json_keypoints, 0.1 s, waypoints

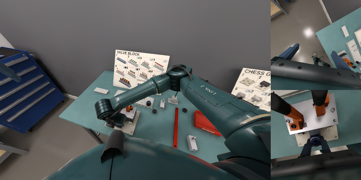R 353 38 914, 21 -12 -97, -47 -88 1, 29. L 403 400 1210, 24 8 -97, 34 -94 0, 110. Base. Head -10 45. Camera 109 -14 1398, 70 -12 -71, -17 -98 0
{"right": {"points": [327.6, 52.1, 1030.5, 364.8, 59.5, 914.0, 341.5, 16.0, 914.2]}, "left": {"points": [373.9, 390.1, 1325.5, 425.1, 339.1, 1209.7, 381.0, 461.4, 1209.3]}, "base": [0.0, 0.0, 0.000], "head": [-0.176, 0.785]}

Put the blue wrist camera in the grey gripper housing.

{"right": {"points": [327.7, 52.1, 1030.6, 368.4, 66.1, 914.1, 337.9, 9.4, 914.5]}, "left": {"points": [374.3, 389.4, 1325.5, 425.4, 338.4, 1209.7, 381.3, 460.6, 1209.3]}, "base": [0.1, 0.0, 0.000], "head": [-0.165, 0.783]}
